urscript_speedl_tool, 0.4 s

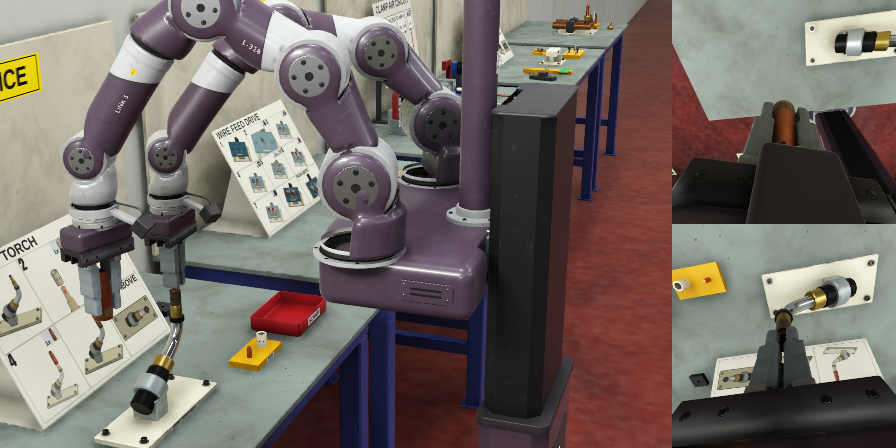R -286 648 1652, 0 100 0, -35 0 -94, 8. L -349 585 1401, 0 100 0, 62 0 78, 25. Base. Camera 1668, 0 32 95, 100 1 0

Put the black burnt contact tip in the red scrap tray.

speedl(in_tool([-0.002, -0.002, 0.000, -0.01, 0.00, -1.94]), a=5) # right
rq_move(254) # right
speedl(in_tool([0.000, 0.000, 0.000, 0.00, 0.00, 0.00]), a=5) # left
rq_move(255) # left
set_base([0.000, 0.000, 0.000])
